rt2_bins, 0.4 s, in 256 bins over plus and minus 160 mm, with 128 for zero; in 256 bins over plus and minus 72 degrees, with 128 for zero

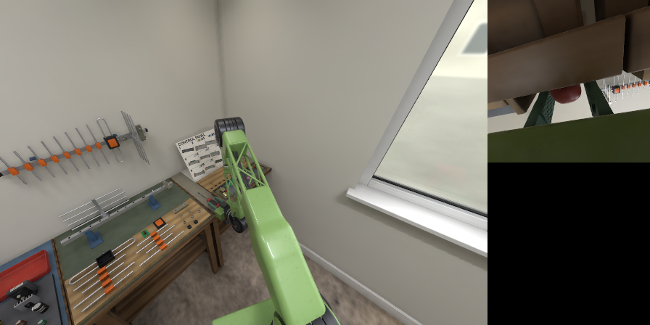R 733 162 17, 83 55 -5, -55 83 0, 44. Base. Camera 25 170 760, 79 -23 -56, -28 -96 0

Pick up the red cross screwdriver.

0 129 129 120 128 128 128 148 128 128 128
